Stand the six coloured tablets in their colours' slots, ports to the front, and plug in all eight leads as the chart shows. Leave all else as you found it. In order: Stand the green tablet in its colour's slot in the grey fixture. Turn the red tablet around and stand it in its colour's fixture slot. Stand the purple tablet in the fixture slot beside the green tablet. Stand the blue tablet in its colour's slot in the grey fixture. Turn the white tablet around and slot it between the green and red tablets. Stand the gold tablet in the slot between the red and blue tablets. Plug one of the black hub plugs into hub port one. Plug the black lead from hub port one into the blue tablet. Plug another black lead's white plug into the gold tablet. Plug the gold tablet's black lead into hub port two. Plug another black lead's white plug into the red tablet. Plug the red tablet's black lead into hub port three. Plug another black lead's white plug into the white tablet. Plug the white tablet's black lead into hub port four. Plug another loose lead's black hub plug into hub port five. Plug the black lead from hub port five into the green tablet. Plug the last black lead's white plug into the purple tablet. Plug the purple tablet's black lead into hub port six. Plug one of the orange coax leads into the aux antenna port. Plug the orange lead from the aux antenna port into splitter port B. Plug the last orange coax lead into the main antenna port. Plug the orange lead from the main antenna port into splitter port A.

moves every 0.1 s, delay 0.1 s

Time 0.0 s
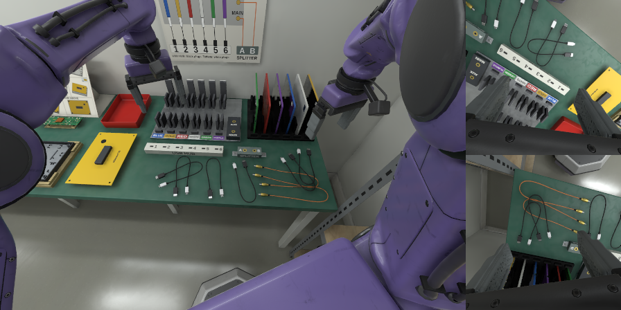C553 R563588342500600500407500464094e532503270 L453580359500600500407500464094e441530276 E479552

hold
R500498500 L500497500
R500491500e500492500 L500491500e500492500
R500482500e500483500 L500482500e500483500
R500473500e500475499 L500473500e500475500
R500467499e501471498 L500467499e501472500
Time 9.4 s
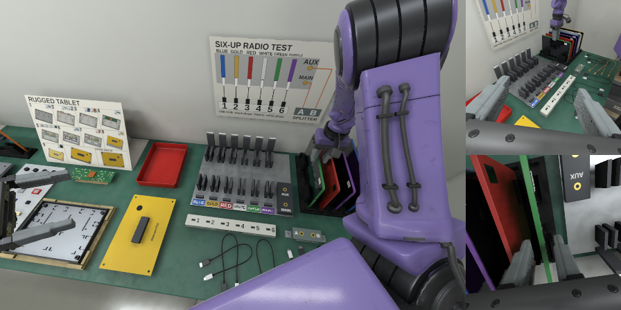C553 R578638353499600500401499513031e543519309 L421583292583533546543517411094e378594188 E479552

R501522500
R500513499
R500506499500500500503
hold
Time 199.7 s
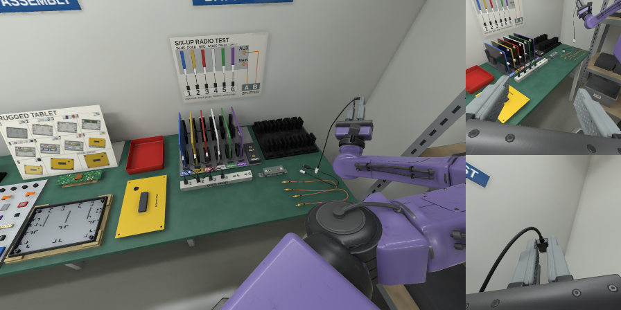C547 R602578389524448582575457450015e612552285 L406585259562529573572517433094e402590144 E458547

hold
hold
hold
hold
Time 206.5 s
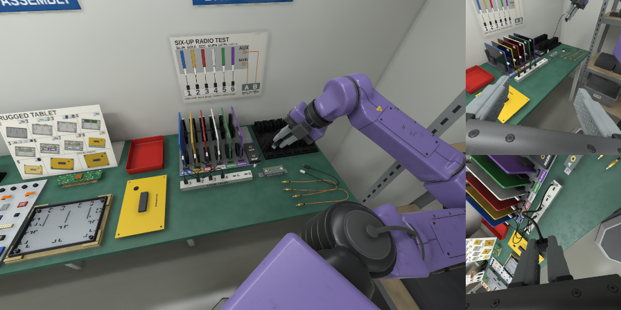C547 R536595357456585528572552453015e615578285 L406585259562529573572517433094e402590144 E458547

hold
hold
hold
hold
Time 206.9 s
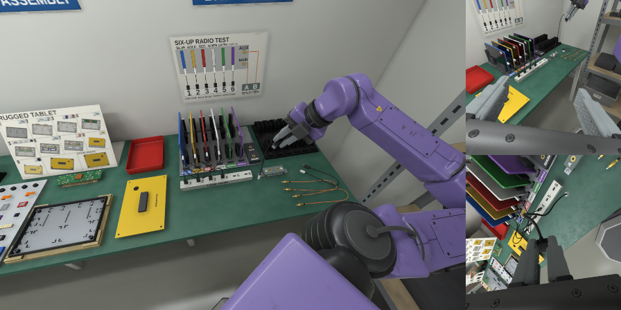C547 R536595357456585528572552453015e615578285 L406585259562529573572517433094e402590144 E458547

hold
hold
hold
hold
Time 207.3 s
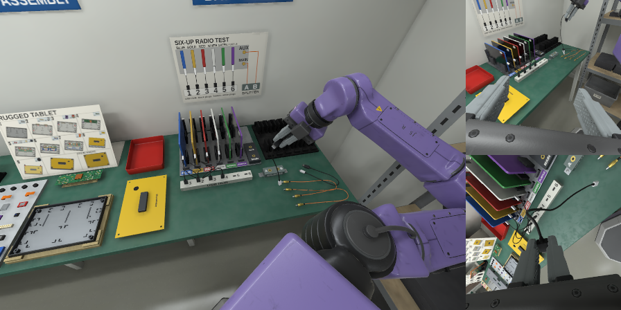C547 R536595357456585528572552453015e615578285 L406585259562529573572517433094e402590144 E458547

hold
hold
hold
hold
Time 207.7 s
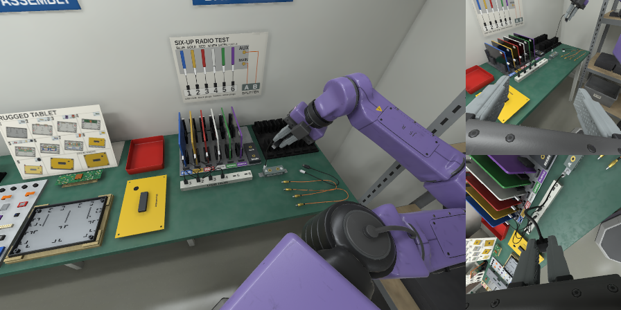C547 R536595357456585528572552453015e615578285 L406585259562529573572517433094e402590144 E458547

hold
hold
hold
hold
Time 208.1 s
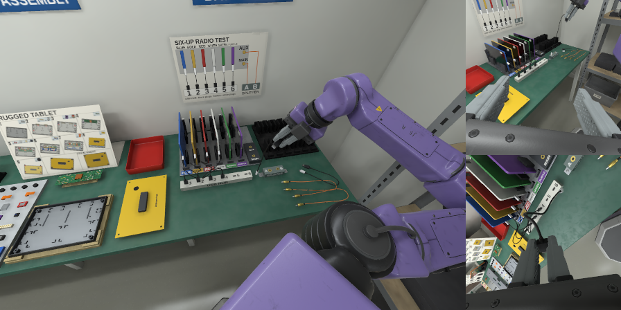C547 R536595357456585528572552453015e615578285 L406585259562529573572517433094e402590144 E458547

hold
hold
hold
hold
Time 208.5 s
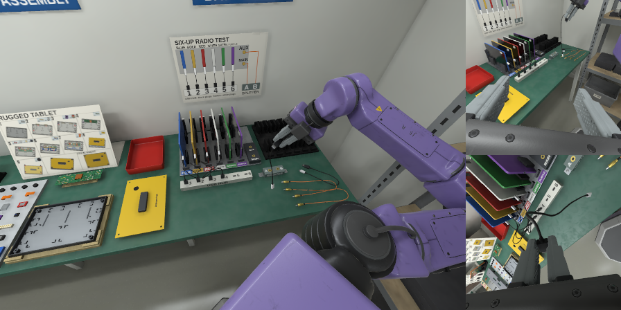C547 R536595357456585528572552453015e615578285 L406585259562529573572517433094e402590144 E458547

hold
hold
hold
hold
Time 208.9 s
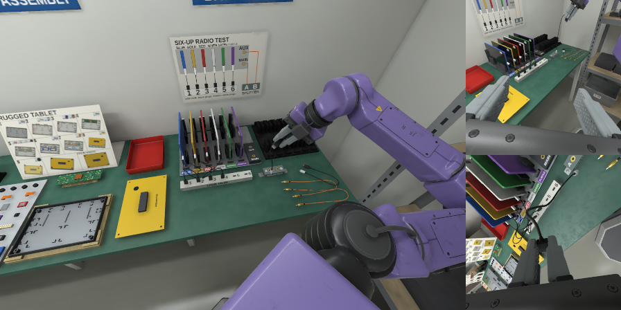C547 R536595357456585528572552453015e615578285 L406585259562529573572517433094e402590144 E458547

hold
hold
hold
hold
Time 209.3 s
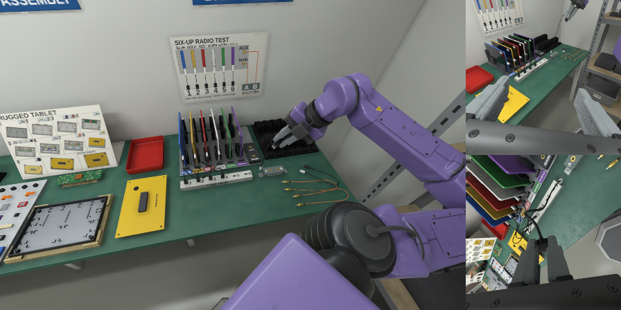C547 R536595357456585528572552453015e615578285 L406585259562529573572517433094e402590144 E458547

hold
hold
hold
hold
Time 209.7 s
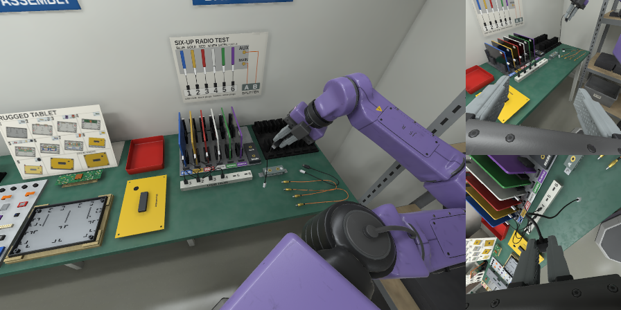C547 R536595357456585528572552453015e615578285 L406585259562529573572517433094e402590144 E458547

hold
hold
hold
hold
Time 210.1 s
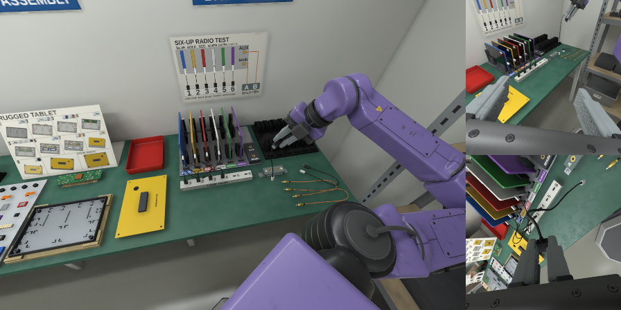C547 R536595357456585528572552453015e615578285 L406585259562529573572517433094e402590144 E458547

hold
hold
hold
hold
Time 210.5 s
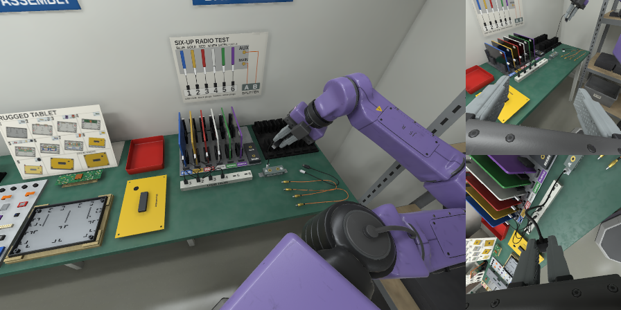C547 R536595357456585528572552453015e615578285 L406585259562529573572517433094e402590144 E458547

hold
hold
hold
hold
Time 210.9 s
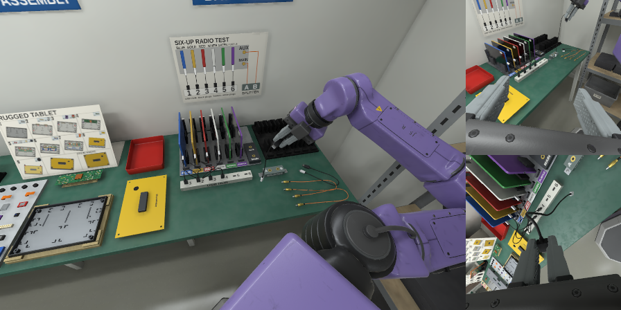C547 R536595357456585528572552453015e615578285 L406585259562529573572517433094e402590144 E458547

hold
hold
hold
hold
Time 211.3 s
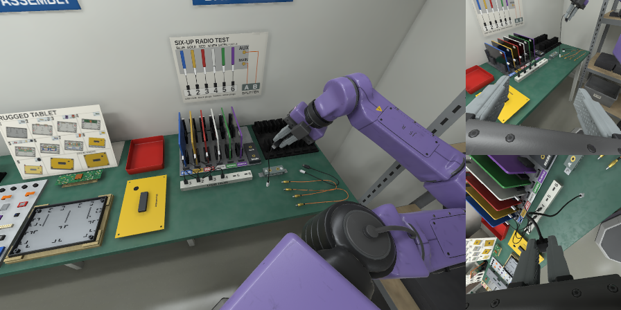C547 R536595357456585528572552453015e615578285 L406585259562529573572517433094e402590144 E458547

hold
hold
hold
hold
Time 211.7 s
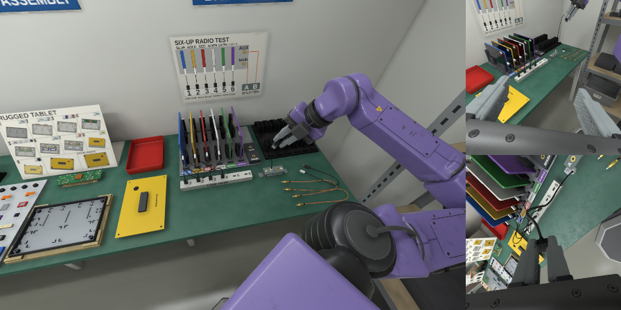C547 R536595357456585528572552453015e615578285 L406585259562529573572517433094e402590144 E458547

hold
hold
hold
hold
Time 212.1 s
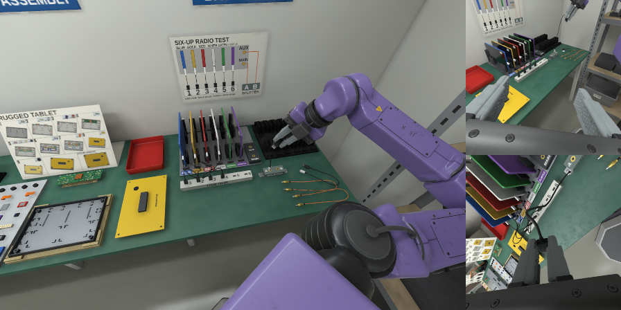C547 R536595357456585528572552453015e615578285 L406585259562529573572517433094e402590144 E458547

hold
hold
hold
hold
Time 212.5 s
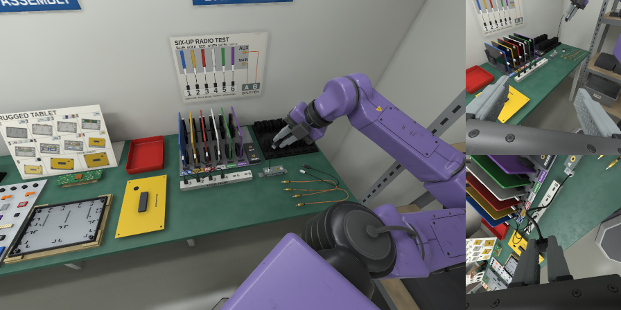C547 R536595357456585528572552453015e615578285 L406585259562529573572517433094e402590144 E458547

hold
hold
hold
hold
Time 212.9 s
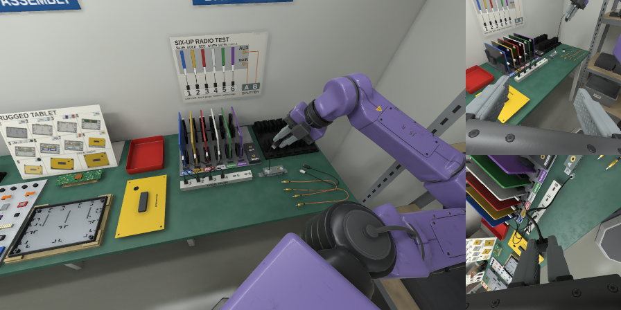C547 R536595357456585528572552453015e615578285 L406585259562529573572517433094e402590144 E458547

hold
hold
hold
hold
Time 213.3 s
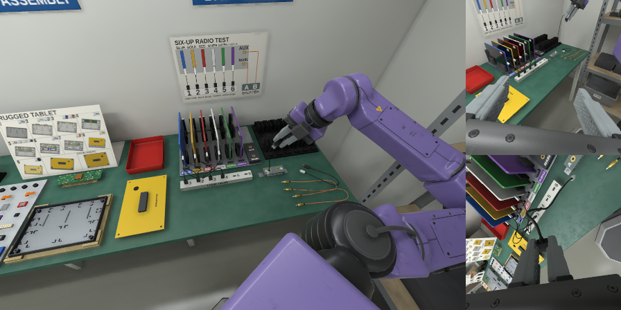C547 R536595357456585528572552453015e615578285 L406585259562529573572517433094e402590144 E458547

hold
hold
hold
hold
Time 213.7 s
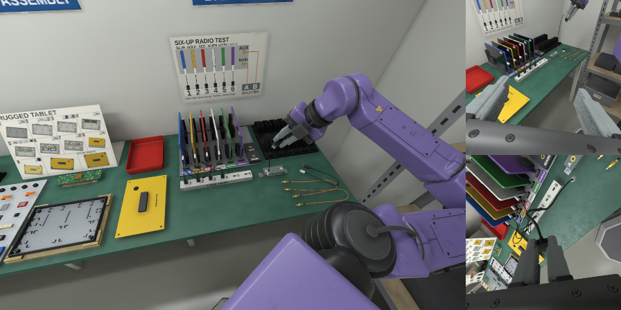C547 R536595357456585528572552453015e615578285 L406585259562529573572517433094e402590144 E458547

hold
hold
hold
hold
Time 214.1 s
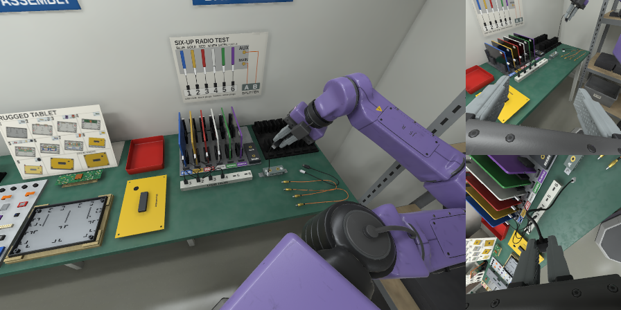C547 R536595357456585528572552453015e615578285 L406585259562529573572517433094e402590144 E458547

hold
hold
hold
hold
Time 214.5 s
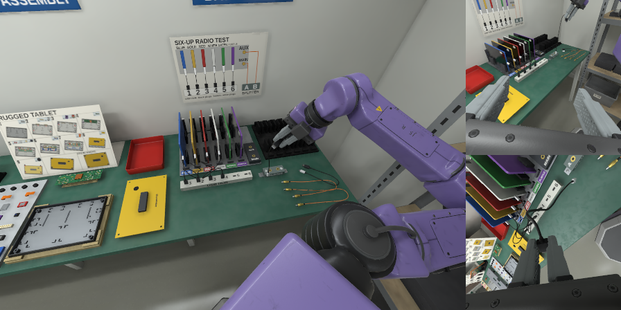C547 R536595357456585528572552453015e615578285 L406585259562529573572517433094e402590144 E458547

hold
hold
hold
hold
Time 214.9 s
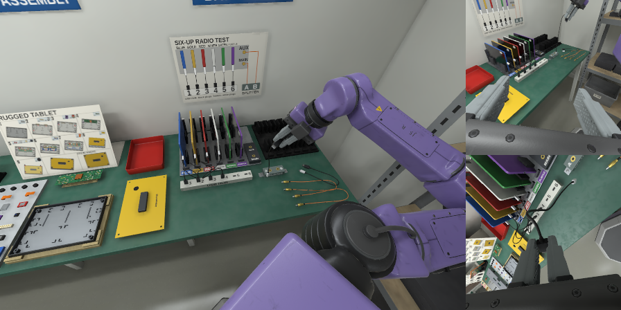C547 R536595357456585528572552453015e615578285 L406585259562529573572517433094e402590144 E458547

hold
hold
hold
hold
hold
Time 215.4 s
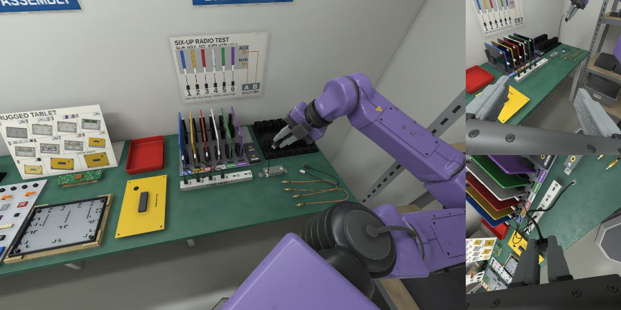C547 R536595357456585528572552453015e615578285 L406585259562529573572517433094e402590144 E458547

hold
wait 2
R508504493495500500500
R517508486490500500500
R525512479484500500500
